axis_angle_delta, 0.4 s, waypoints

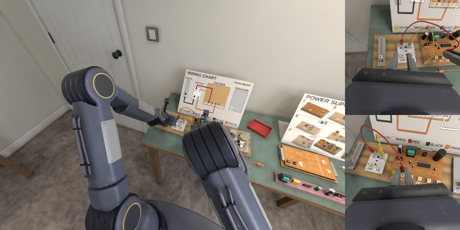R 583 71 99, 68 20 -70, 28 -96 0, 11. L 575 231 121, 70 -10 -70, -14 -99 0, 24. Base. Camera 47 30 735, 65 25 -72, 36 -93 0

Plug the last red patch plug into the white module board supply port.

right position: -0.5 -0.1 -2.0; rotation: -0.15 0.33 0.93 1.6; gripper: 0.0
left position: -0.8 -0.1 0.4; rotation: 0.08 0.10 0.99 2.1
base: 0.0 0.0 0.0
